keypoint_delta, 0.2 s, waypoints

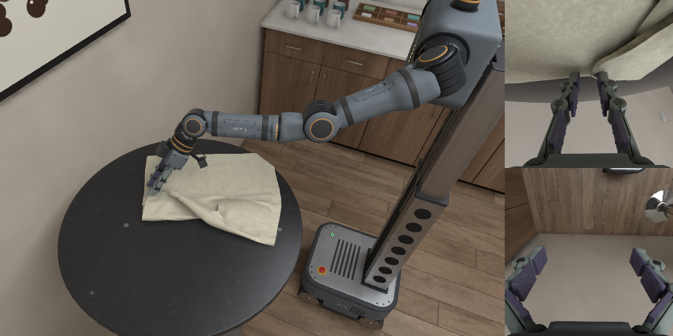R 371 490 1387, 0 100 0, -38 0 -93, 106. L -240 799 670, -54 78 -31, 31 -16 -94, 24. Camera 1908, 4 73 69, 100 -5 0

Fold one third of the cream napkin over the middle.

R500500500501500504498500496 L502499501496505513499501515
